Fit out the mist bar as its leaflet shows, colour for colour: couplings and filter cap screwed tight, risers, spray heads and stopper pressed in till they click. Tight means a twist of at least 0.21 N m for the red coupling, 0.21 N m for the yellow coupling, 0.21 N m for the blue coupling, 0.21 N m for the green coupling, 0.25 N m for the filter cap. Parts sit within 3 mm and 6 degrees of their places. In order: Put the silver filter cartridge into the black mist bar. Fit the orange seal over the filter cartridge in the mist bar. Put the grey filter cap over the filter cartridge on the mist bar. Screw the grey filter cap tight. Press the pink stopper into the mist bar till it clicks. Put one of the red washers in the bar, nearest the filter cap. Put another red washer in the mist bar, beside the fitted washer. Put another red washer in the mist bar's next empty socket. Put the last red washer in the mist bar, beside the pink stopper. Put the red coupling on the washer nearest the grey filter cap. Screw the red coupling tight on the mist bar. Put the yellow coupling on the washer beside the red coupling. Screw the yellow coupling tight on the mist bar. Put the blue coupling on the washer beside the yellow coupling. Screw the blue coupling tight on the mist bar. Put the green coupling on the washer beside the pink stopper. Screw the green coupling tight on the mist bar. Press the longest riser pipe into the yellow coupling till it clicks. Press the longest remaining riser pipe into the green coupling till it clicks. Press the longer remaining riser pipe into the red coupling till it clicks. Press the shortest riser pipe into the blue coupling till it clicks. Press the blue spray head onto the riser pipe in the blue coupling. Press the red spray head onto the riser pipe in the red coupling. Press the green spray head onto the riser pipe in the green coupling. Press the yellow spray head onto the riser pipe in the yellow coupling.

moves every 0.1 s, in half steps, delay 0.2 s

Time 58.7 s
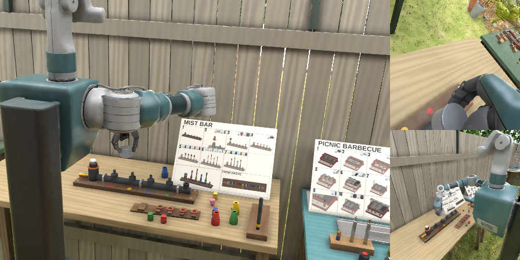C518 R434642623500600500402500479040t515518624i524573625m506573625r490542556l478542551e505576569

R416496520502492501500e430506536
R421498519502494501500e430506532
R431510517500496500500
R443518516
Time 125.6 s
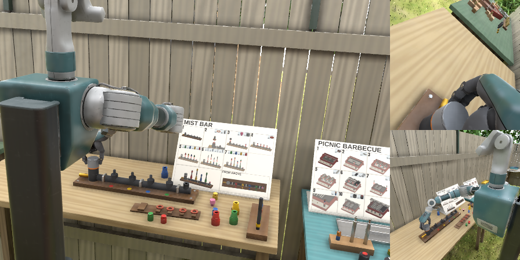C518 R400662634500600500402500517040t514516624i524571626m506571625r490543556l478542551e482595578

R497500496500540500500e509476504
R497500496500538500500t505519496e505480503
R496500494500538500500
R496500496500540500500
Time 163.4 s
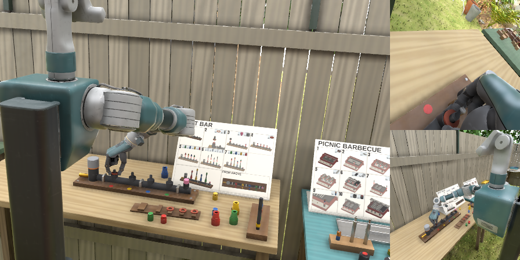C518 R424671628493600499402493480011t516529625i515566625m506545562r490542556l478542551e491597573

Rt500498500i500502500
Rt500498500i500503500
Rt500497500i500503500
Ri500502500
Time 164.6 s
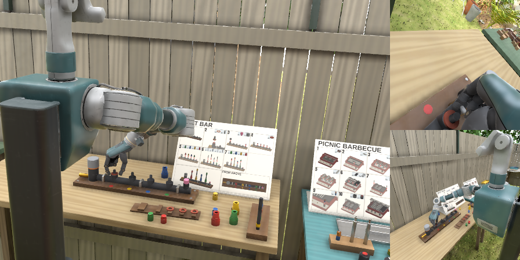C518 R424671628493600499402493479019t515523624i515570625m506544570r490540562l478539556e491597573

R499490497r500500502
R498482499m500500502r500500502
R496468498
R500458496
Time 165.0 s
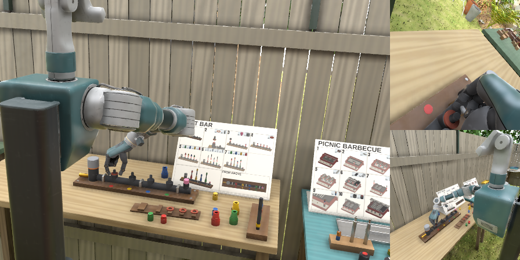C518 R424670628493600499402493480018t516524624i515570625m506544572r490540564l478539559e492597573

R511456488501504498500m500499501e528470494
R524462479501510498500e545468482
R541478463499518497500e563476464
R557494448499526497500e575484448
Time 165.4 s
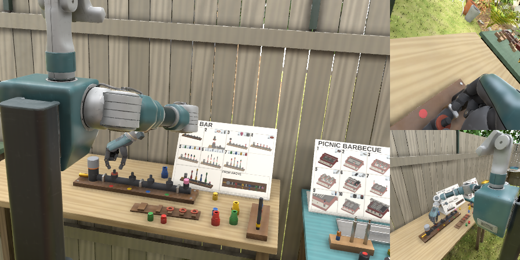C518 R425663627494600499402494480018t516524624i515570625m506544573r490540566l478539560e495592572

R567502442499528497500e581484438
R567502442498528499500e576484433
R565502443498528499500e568484431
R563502442499528497500
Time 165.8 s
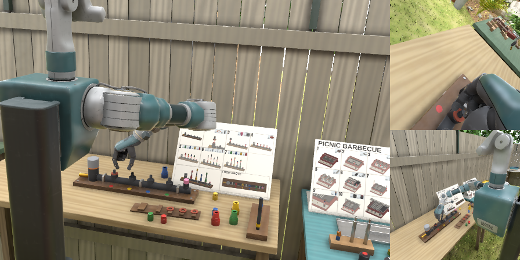C518 R436660618495600500400495497017t516524624i515570625m506543574r490540566l478539560e511587562

R565500443499528497500
R566502444499528497500
R566502444499526497500
R565502443499526497500e540478420
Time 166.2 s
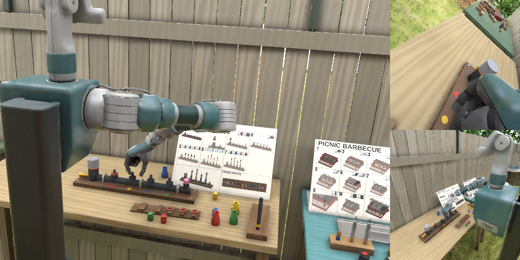C518 R450661607496600500402496517017t516524624i515570625m506543574r490540566l478539560e524583547

R565502443499528497500
R564504445499528497500
R563508447499528497500
R559516449499526497500
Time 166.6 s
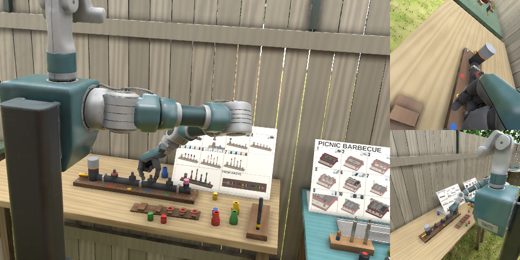C518 R465661595498600501407498536017t516524624i515570625m506543574r490540566l478539560e533579530

R549530455499518497500
R540540464499512497500
R531544473499508497500
R525542477500506500500
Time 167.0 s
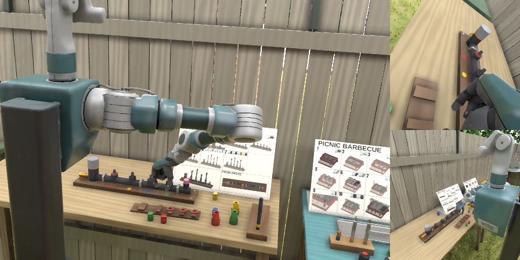C518 R477665585500600500415499552017t516524624i515570625m506543574r490540566l478539560e537578514

R521536481500504500500
R514528485500504500500
R507520490
R504514493
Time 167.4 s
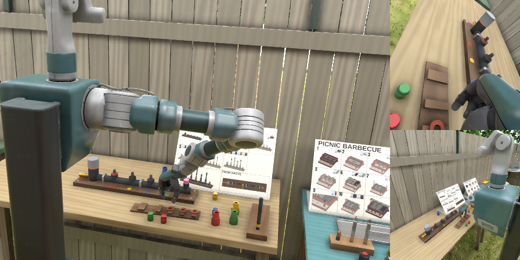C518 R484674580500600500417500556017t516524624i515570625m506543574r490540566l478539560e537580509

R500506496
hold
hold
R496502496
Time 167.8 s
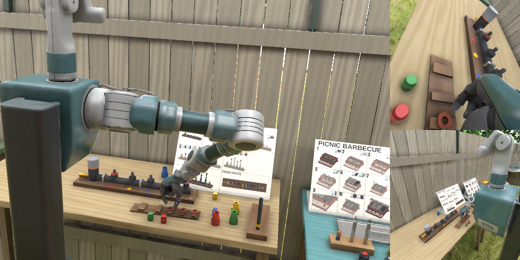C518 R485677579500600500418500557017t516524624i515570625m506543574r490540566l478539560e537581509

R494508495500502500500
R496512496e498500508
R496514498
R496512498501500498500
R496512498
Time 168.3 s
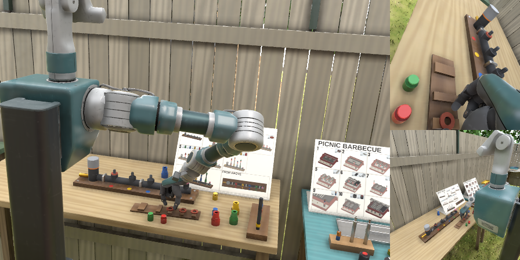C518 R485679578500600500418500557017t516524624i515570625m506543574r490540566l478539560e537581509

R496508498
R496508498
hold
R496502498
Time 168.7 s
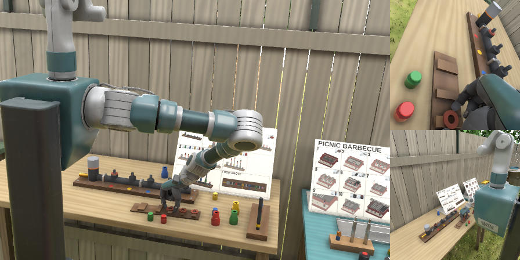C518 R485681578500600500418500557017t516524624i515570625m506543574r490540566l478539560e537582511

hold
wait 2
Rt500505500i500496500
hold
Ri500496500
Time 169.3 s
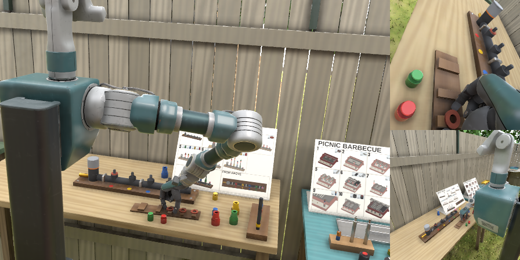C518 R485682578500600500418500557017t516524624i515570625m506543574r490540566l478539560e537582511

Rt499500500i500495500
Rt500503499i501497499
Rt500508498i501493498m500500498r500501498l501500498
Rt501510498i501493498m500500497r500500497
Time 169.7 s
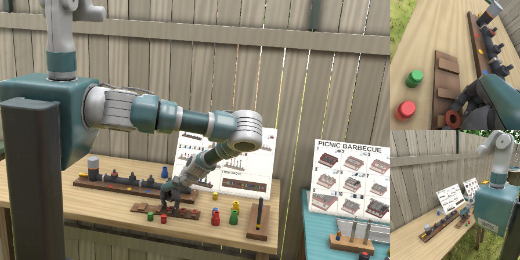C518 R485682578500600500418500557013t515527625i515567626m506543574r490540566l478539560e537582511

Rl501501497
Rm500500497r500500497
Rm500500497r500500497l501500498
R496496498m500500497l500500498
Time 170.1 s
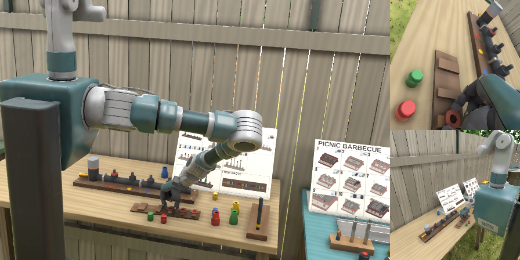C518 R485682578500600500418500557011t515529624i515566625m507543571r490540563l479539558e537582511

R496492498m500500497r500500497l500500498
R496488498
R496484500i501492498m500500497r500501497l500501498
R496482500
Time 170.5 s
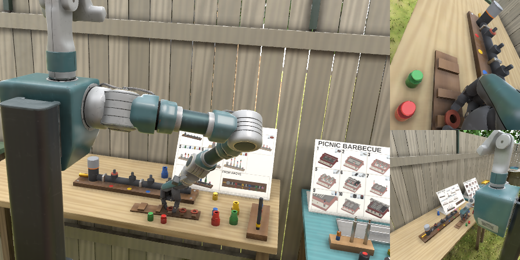C518 R485682578500600500418500557011t515529624i515566625m507543568r490540560l479540555e537582511

R498476499m500500497r500501498l500501498
R499466497
R496454498
R495442497m500501499r500501499l500501499
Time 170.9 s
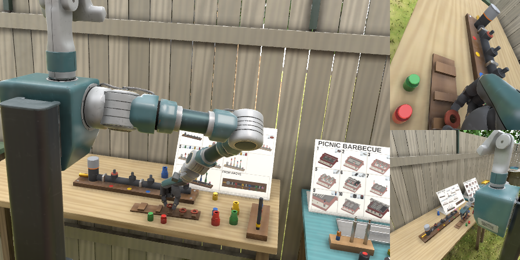C518 R485678578500600500418500557011t515529624i515566625m507543565r490541558l478541553e537581509

R493438501
R487442509
R476456521500502500500
R464472536500504500500
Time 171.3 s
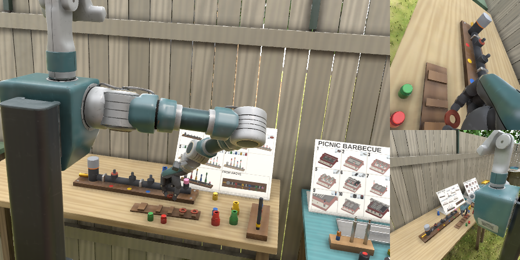C518 R485667578500600500418500558011t515529624i515566625m507544563r490542556l478542552e538577504

R452486545500504500500e496500556
R448492550500504500500
R447494552500504500500
R446496549500506500500
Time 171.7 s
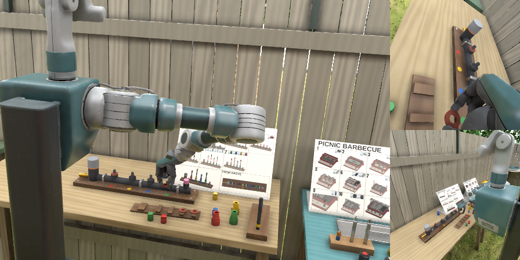C518 R479661585500600500419500559011t515529624i515566625m507544563r490542556l478542551e538576511

R446496549500506500500
R445494551500506500500
R447496552e477502567
R448496550503504499500
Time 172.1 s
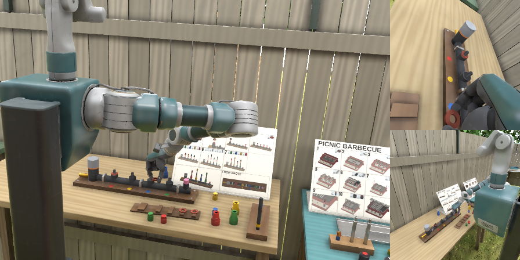C518 R468660596500600500422500562011t515529624i515566625m507544563r490542556l478542551e535578525

R447494552503506499500
R445494551500506500500
R448496550500506500500
R452496547
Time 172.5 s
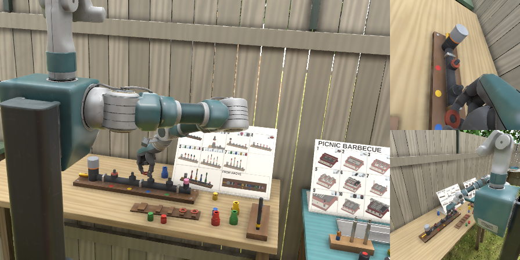C518 R458659607500600500424500565011t515529624i515566625m507544563r490542556l478542551e529579539

R457498541502504501500
R462502535502504501500
R471512526e475506532
R479520519
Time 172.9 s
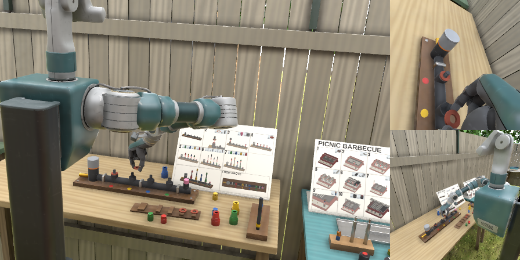C518 R448658617500600500426500567011t515529624i515566625m507544563r490542556l478542551e523581550

R487522513
R489522508
R492516507
R494512504
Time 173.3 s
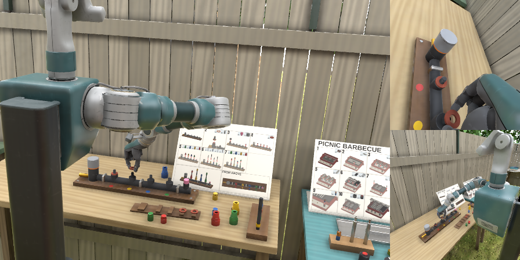C518 R443662622500600500427500568011t515529624i515566625m507544563r490542556l478542551e518582555

R496506503
hold
R496500498
hold
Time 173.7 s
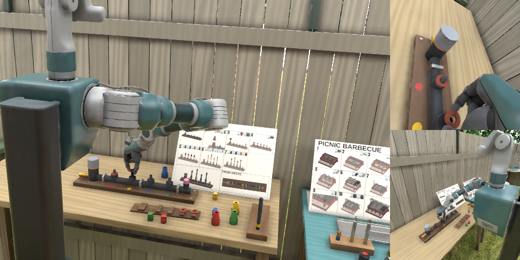C518 R443665623500600500427500568011t515529624i515566625m507544563r490542556l478542551e517584556

hold
R497502496504500497500
R498506495
R498508495504500497500
R499506497
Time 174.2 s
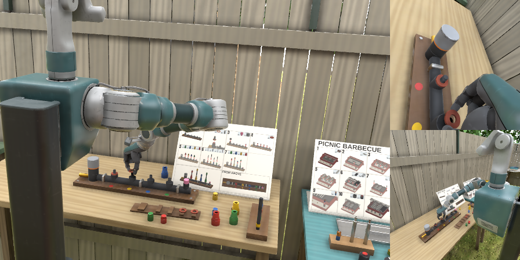C518 R443666623501600501427500568011t515529624i515566625m507544563r490542556l478542551e517584556

R499504497
R499504497
R497506496
R496508498
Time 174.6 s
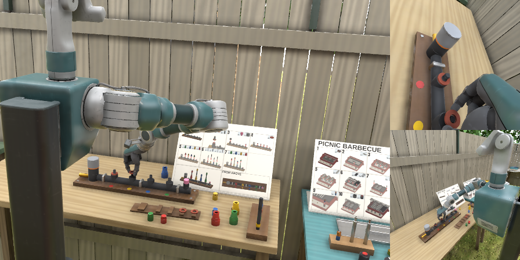C518 R443667623501600502427499568011t515529624i515566625m507544563r490542556l478542551e517585556

R496508498
R497508496
R496506498
R498508499
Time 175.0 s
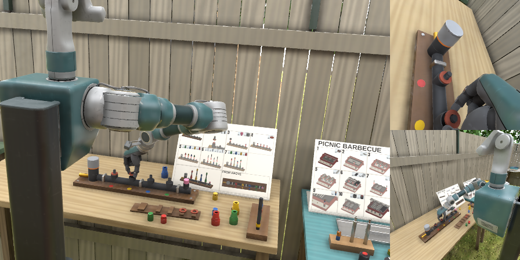C518 R443669623501600502427499568011t515529624i515566625m507544563r490542556l478542551e516586556

R496508498
R496506498
R496504498
hold
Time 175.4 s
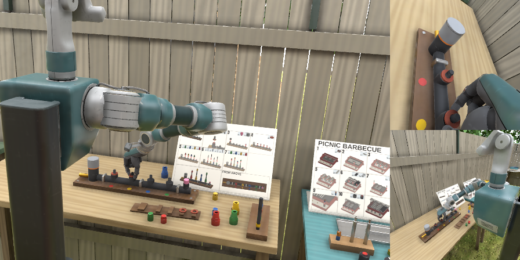C518 R443670623501600502427499568011t515529624i515566625m507544563r490542556l478542551e516587556

hold
hold
hold
R499502497
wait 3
Rt501504499i501496499
Rt500499500i500499500
Ri500501500
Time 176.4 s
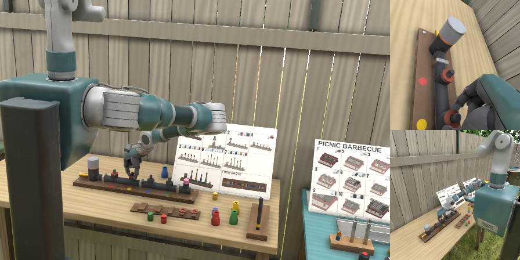C518 R443671623501600502427499568011t516529624i515566625m507544563r490542556l478542551e516588556

Rt500498500i500502500
Rt500498500i500503500
Rt500498500
hold
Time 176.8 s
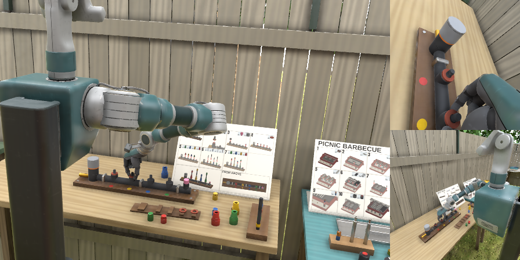C518 R443671623501600502427499568014t516527624i515568625m507544563r490542556l478542551e516588556

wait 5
R496498498
hold
hold
R496490498t500498500i500499500m500499505r500499504l501498503
R496480498m500498507l500499503
R498466499i499500500m500499509r500499507l500499504
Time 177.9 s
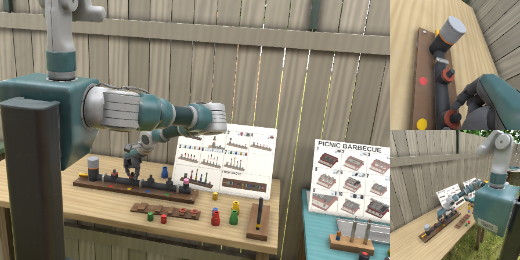C518 R443671623501600502427499568016t515526624i515570625m507544563r490542556l478542551e516588556

R500456496i500501500r500499505
R512456486m499501504r500499504l501498504e521470486
R525464472r500500502e530470472
R547478456r500500502l501499503e540478451
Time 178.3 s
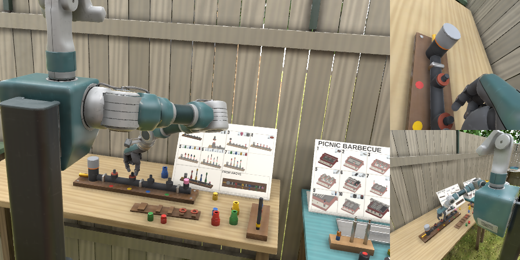C518 R443665623501600503427499568017t515524624i515570625m507543572r490540563l478541555e517585555

R562492444m500500501e547484434
R570502437497500501500l500500501
R567502438
R566502439
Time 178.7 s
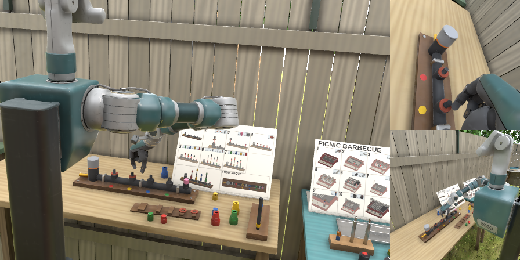C518 R452660615501600503427499568018t515524624i515571625m506543573r490540566l479539559e525580546

R567504438
R569502438
R569502438497500501500e523484418
R567502438
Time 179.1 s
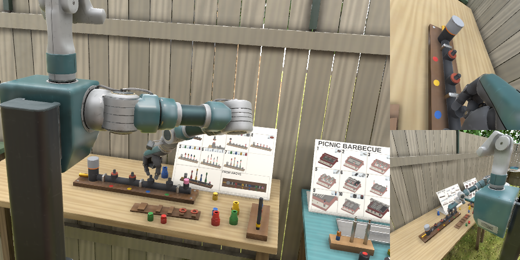C518 R467660602501600502427499568018t515524624i515571625m506543574r490540566l479539559e533578529

R566502439
R566506439
R565508443498500499500
R551524452
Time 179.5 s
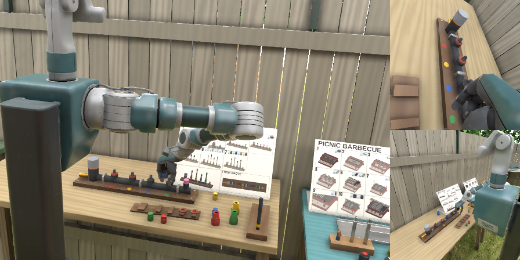C518 R482661590500600501427499568018t515524624i515571625m506543574r490540566l479539559e538576512

R536538464
R522548475
R514550480
R508544484
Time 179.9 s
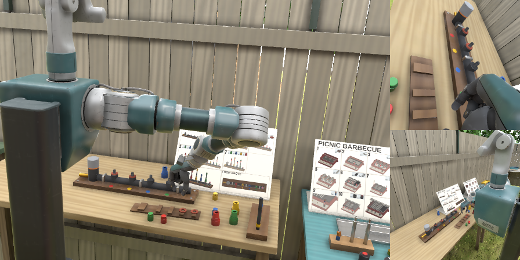C518 R493666580500600500427500568018t515524624i515570625m506543574r490540566l479539559e538575500

R506534487
R503524490
R501516494
hold
